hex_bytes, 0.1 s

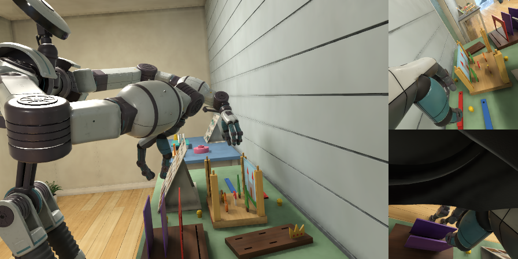R -140 233 950, 1 100 0, -97 1 23, 22, tips 22 37 153, 30 79 154, 6 79 155. L 170 248 1530, 4 99 -13, -35 14 93, 44, tips 21 -25 153, 29 -90 154, 6 -90 154. Base. Camera 1252, -1 11 99, 100 9 0

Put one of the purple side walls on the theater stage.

82C8638437F3804759D09800800800800800800800800800800800800800800800A0C800800800800800800800800800800800800
